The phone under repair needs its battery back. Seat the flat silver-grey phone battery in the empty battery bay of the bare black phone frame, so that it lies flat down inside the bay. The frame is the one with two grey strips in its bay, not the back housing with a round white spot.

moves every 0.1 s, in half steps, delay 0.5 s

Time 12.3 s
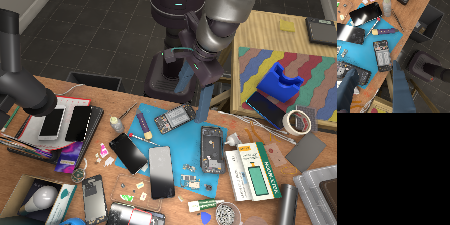C564 R514628331476597500457489590116e530507370

hold
hold
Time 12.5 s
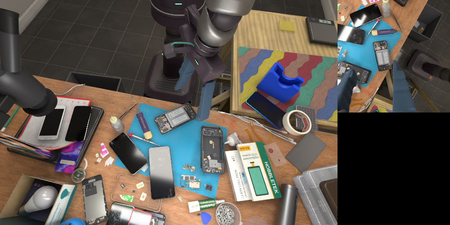C564 R514625331476597501457489590116e530505370

hold
hold
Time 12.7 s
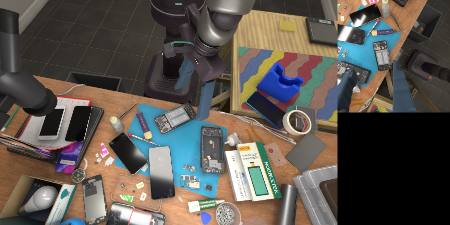C564 R513625331476597501457488590116e530505370

hold
hold
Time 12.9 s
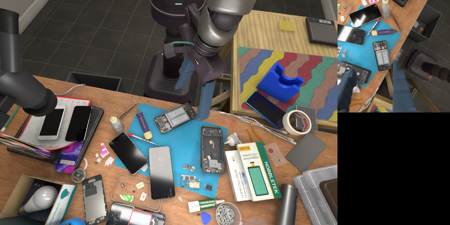C564 R514625331476597502457488590116e530505370

hold
hold
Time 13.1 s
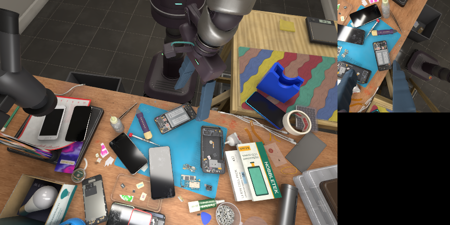C564 R514625331476597502457488590116e530505370

hold
hold
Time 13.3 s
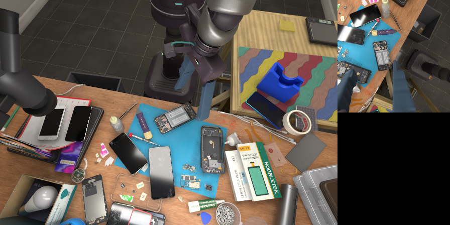C564 R514625331476597502457488590116e530505370

hold
hold
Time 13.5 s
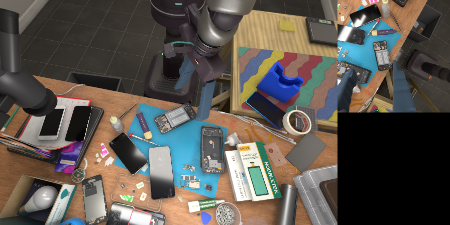C564 R514625331476597501457488590116e530505370

done
